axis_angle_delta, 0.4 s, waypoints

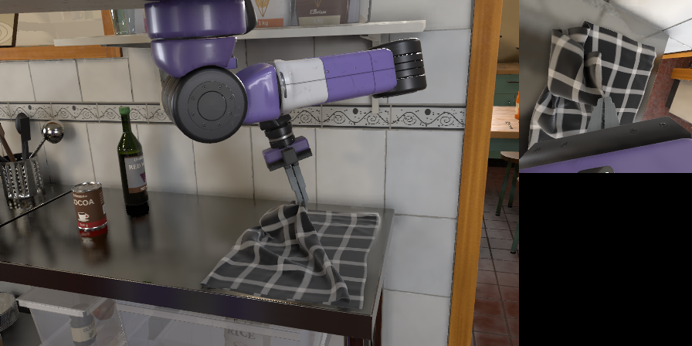R 640 260 986, 24 -16 -96, 92 -28 28, 2. Camera 56 -740 1416, 41 86 -30, 90 -44 -5

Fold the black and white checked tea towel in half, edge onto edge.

position: 0.6 -1.4 1.9; rotation: -0.36 -0.79 -0.49 6.7; gripper: 0.5
